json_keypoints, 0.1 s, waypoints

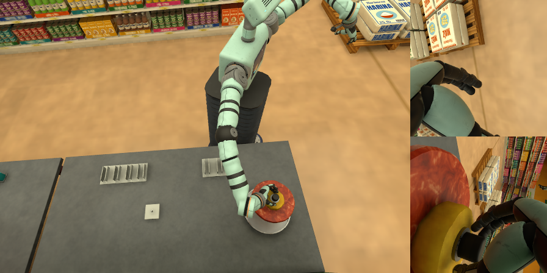R 401 -606 1052, 73 18 -66, -24 97 -1, 44, tips 13 11 104, 20 68 106, 5 68 105. L 438 342 1239, -28 53 -80, -93 6 36, 75, tips 13 4 104, 20 -83 106, 5 -83 105. Base. Camera 303 -954 2051, -28 43 -86, 89 46 -6
{"right": {"points": [314.0, -627.1, 1131.4, 408.9, -637.2, 1051.8, 393.4, -574.8, 1051.4], "thumb": [12.6, 11.0, 104.2], "index": [19.9, 68.0, 105.6], "middle": [5.4, 67.7, 104.9]}, "left": {"points": [471.4, 278.3, 1334.4, 393.9, 345.0, 1255.8, 481.9, 339.6, 1221.4], "thumb": [12.9, 4.2, 104.5], "index": [19.5, -83.1, 105.6], "middle": [5.5, -83.0, 105.3]}, "base": [0.0, 0.0, 0.000]}

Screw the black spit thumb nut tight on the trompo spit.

{"right": {"points": [313.6, -632.2, 1128.8, 409.6, -632.1, 1051.7, 393.4, -578.7, 1051.7], "thumb": [12.6, 16.0, 104.2], "index": [19.9, 63.0, 104.6], "middle": [5.4, 62.7, 104.9]}, "left": {"points": [471.5, 278.8, 1334.6, 393.7, 345.2, 1256.0, 481.8, 340.2, 1221.6], "thumb": [12.4, 5.2, 104.6], "middle": [5.5, -82.9, 105.3]}, "base": [0.3, 0.2, 0.001]}
